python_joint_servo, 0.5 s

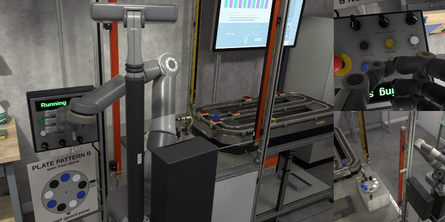R joints 42 42 133 140 -127 119 -6, 393 236 1316, 86 0 -50, 9 98 16, 0, tips 0 0 176, 30 14 133, 0 15 132, -30 14 133. Torso joints 839. Base. Camera -785 534 1833, 78 -52 -36, -54 -84 3
arm.servo_j([0.741, 0.729, 2.322, 2.443, -2.215, 2.083, -0.112])
arm.gripper.move(0.000)
arm.move_thumb(0.000, 0.000, 0.176)
arm.move_index(0.030, 0.014, 0.133)
arm.move_middle(0.000, 0.015, 0.132)
arm.move_ring(-0.030, 0.014, 0.133)
torso.move(0.839)
base.move(0.000, 0.000, 0.000)

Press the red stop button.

arm.servo_j([0.690, 0.775, 2.267, 2.430, -2.301, 2.139, 0.222])
arm.move_index(0.030, 0.015, 0.133)
arm.move_ring(-0.030, 0.015, 0.133)
